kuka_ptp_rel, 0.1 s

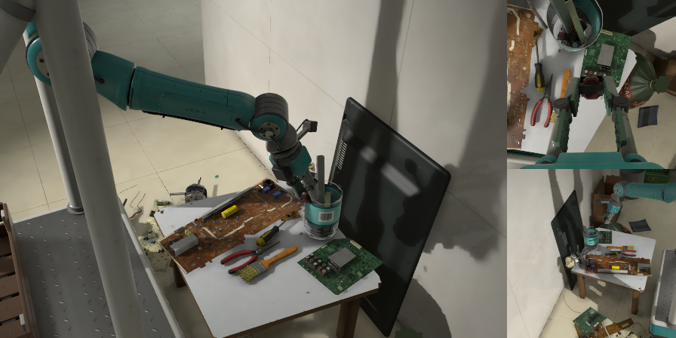R joints 26 -2 78 9 -53 -59, 748 -191 201, 40 -6 -92, 43 -87 25, 29. Camera 231 -943 953, 36 71 -61, 89 -45 0

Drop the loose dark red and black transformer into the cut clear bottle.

PTP_REL {A1 -1.04, A2 1.52, A3 -1.21, A4 0.02, A5 -1.41, A6 -3.00}
GRIP(0.5)
